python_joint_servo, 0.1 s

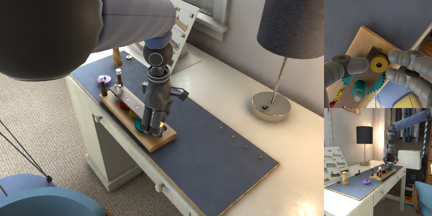R joints 108 56 -126 113 -67 1 -76, 668 -392 84, 0 0 -100, -76 -65 0, 26, tips 0 -25 158, 15 24 160, -15 24 160. Torso joints 697. Base. Camera 402 -949 701, 33 67 -66, 89 -45 -1
arm.servo_j([1.886, 0.973, -2.197, 1.977, -1.170, 0.017, -1.319])
arm.gripper.move(0.026)
arm.move_thumb(0.000, -0.025, 0.158)
arm.move_index(0.015, 0.024, 0.160)
arm.move_middle(-0.015, 0.024, 0.160)
torso.move(0.697)
base.move(0.000, 0.000, 0.000)

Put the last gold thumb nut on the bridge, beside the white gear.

arm.servo_j([1.907, 0.955, -2.175, 1.991, -1.197, 0.042, -1.304])
arm.gripper.move(0.034)
arm.move_thumb(0.000, -0.029, 0.158)
arm.move_index(0.015, 0.028, 0.160)
arm.move_middle(-0.015, 0.027, 0.160)
